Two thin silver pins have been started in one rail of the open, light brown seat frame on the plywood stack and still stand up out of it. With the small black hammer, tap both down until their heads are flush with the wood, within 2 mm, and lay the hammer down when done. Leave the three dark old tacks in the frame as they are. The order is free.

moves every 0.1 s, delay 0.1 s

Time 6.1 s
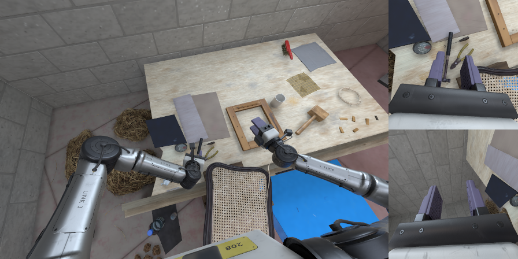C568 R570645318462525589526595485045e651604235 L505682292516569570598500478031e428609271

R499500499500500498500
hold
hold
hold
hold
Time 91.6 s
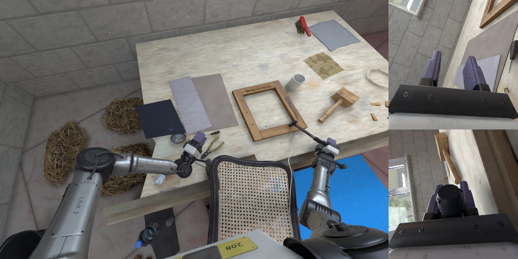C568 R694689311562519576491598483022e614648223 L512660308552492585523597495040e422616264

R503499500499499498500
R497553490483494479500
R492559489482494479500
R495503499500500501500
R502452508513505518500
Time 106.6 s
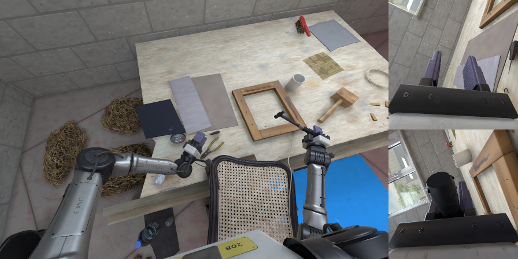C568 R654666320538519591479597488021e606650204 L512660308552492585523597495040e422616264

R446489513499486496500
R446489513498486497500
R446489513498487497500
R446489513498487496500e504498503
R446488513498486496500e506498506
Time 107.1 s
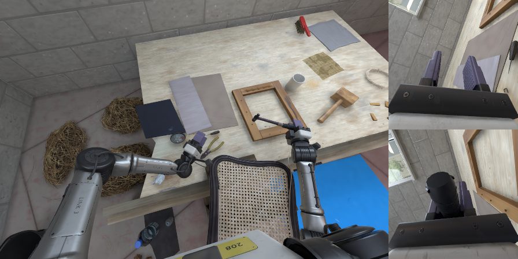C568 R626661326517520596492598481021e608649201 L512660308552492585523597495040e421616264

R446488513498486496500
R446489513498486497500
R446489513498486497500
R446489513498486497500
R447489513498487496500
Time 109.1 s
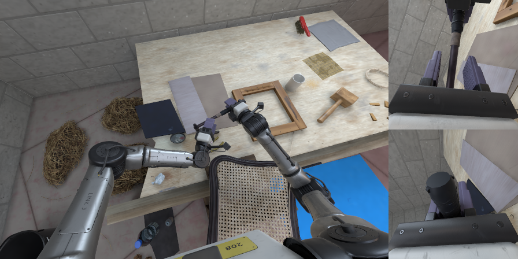C568 R543645344457536583534592478021e611645243 L523647321533497594526596493040e432615269

L503500509
L501500503
hold
L500500500500500500460
hold
R500499500499500501500
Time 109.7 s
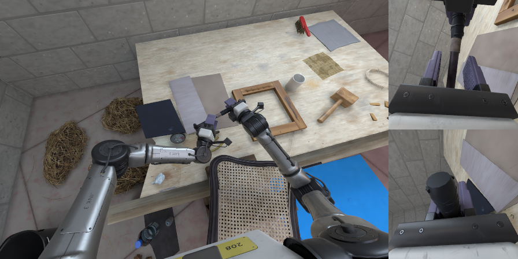C568 R543645344457535583533592478021e611645243 L524647324533497594526596493040e435614270

hold
hold
R500500500
hold
hold
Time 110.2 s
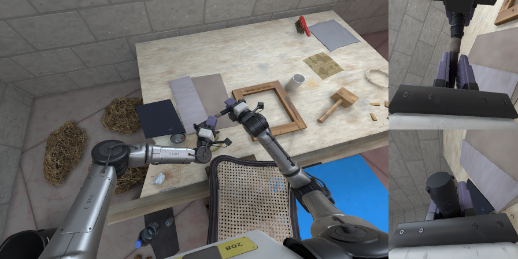C568 R543645344457536583533592478021e611645243 L524647324533497594526596493015e435614270

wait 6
R498500500
R497501500
hold
hold
hold
R499500500500500500524
hold
hold
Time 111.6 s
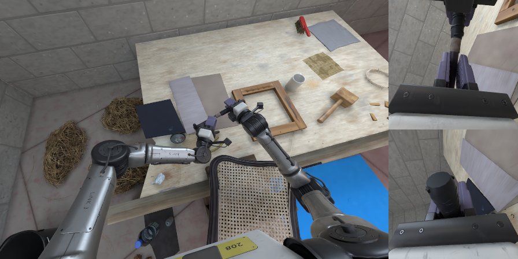C568 R542645344456536583533592478021e611645243 L524647324533497595526596493015e435614270

hold
hold
hold
R501500499
R506494488
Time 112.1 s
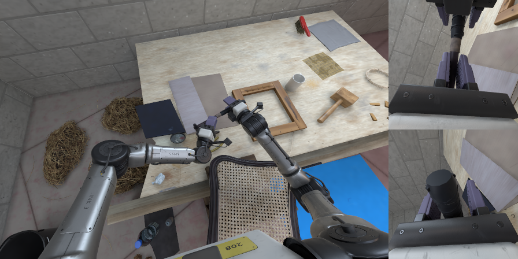C568 R542645344456536583533592478045e611646243 L524647324533498594526596493015e435614270

R513487476 L500500500
R517483468 L498502497498498498500
R517482467 L497505494495496495500
R515483471e518492476 L495508492492495492500
R512486476e514493479 L493509492490494490500
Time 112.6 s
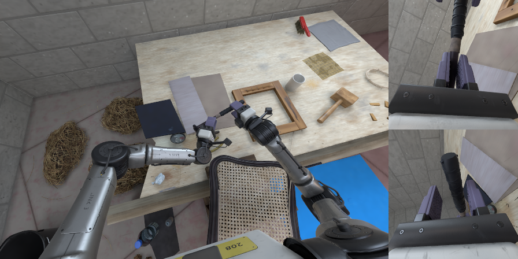C568 R548638332456536583533592478045e619642234 L523648323530500595530595491015e434615269

R507492486e509495487 L491510491489494488500
R503497495e504498495 L491511490489493488500
Re501500500 L492512489488493487500
L492512489488493487500
L492511489488493488500
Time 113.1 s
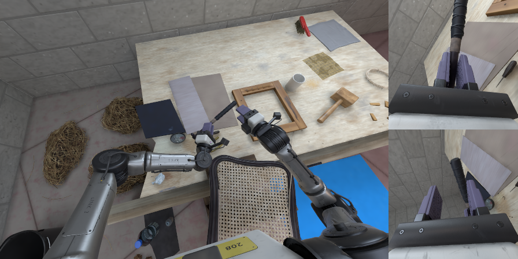C568 R552634325456536583533592478045e623640229 L519654318521514597551583477015e432622263

L492512488488493488500
L492512488488493487500
L492512489488493487500
L492511488488493488500
L492511488488493488500
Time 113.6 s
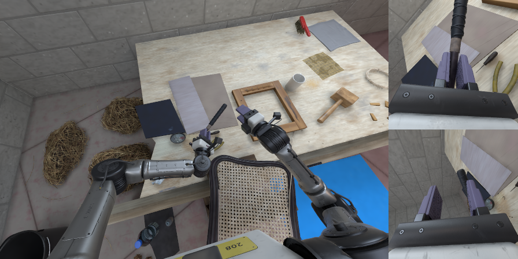C568 R552634325456536583533592478045e624640229 L515660312514532594571563469015e429629257

L493512488488493487500
L493512488488493487500
L493512488488493488500
L493511488488493488500
L493511488488493488500
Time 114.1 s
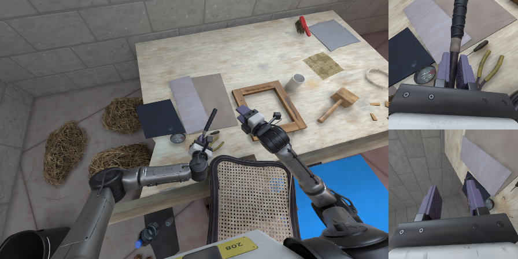C568 R552634326456536583533592478045e624640229 L511666306511549586587537468015e426635250

L493512488488493487500
L493517487487493487500
L493523487488493488500
L494535490490494490500
L496546493492495492500
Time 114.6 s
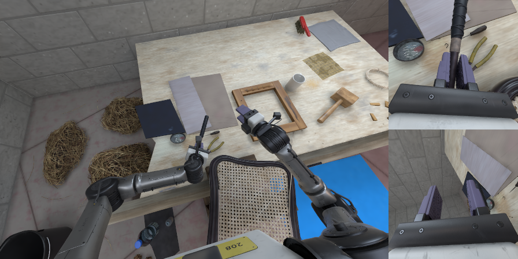C568 R552634326456536583533592478045e624640229 L507675299513565575596509475015e423639242

L497548495
L499541497498499498500
L500532499
L500522500
L500511499
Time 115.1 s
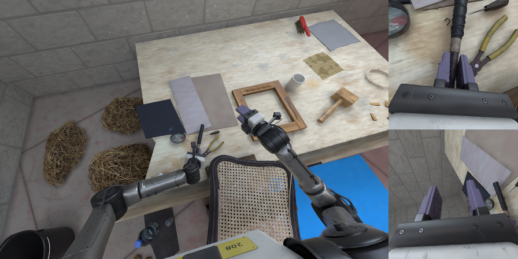C568 R552634325456536583533592478045e623640229 L506697297515569571598500479015e425645235

hold
L500500500
hold
L500499500500500500514
L500499500500500500511
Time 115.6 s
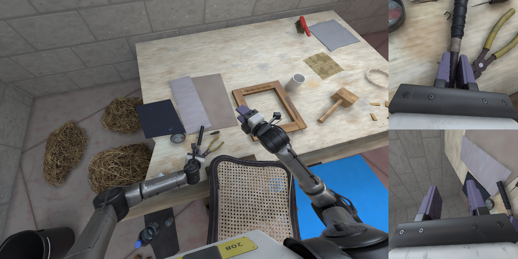C568 R552634326456536583533592478045e623640229 L506700297515569570598500479015e426646234

hold
hold
L499499500
L499491500
L500481499
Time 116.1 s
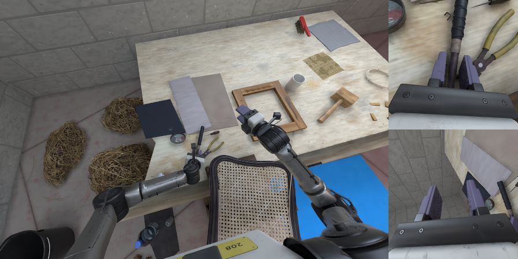C568 R552634326456536583533592478045e623640229 L506699297515569570598500479026e426645234

L500470497
L499464495
L498460490
L497460484
L497461481
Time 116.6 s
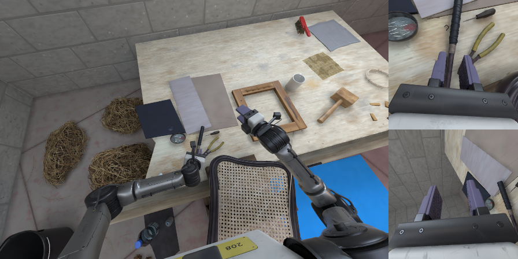C568 R552634326456536583533592478045e624640229 L505682293515569570598500479026e421643236

L496464481
L496468483
L497474486
L498484492
hold
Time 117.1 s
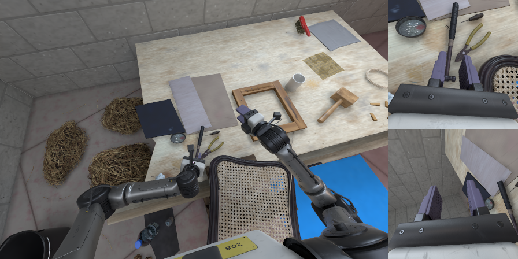C568 R552634326456536583533592478045e624640229 L504665285515569570598500479026e417640236

hold
hold
hold
hold
hold
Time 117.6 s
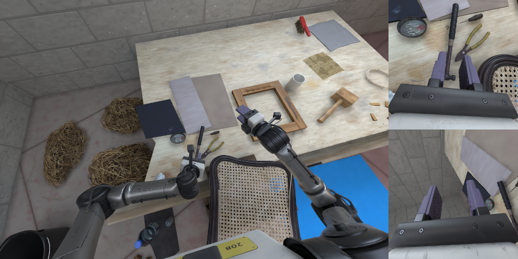C568 R552634326456536583533592478045e623640229 L504665284515569570598500479026e416640236

hold
hold
hold
hold
hold
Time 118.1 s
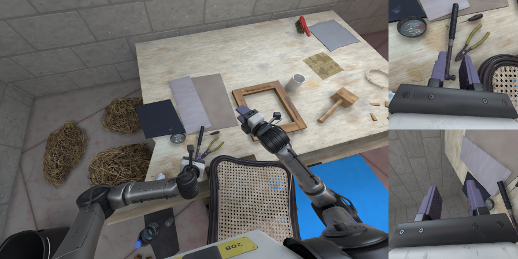C568 R552634326456536583533592478045e623640229 L504665284515569570598500479026e416640236

done
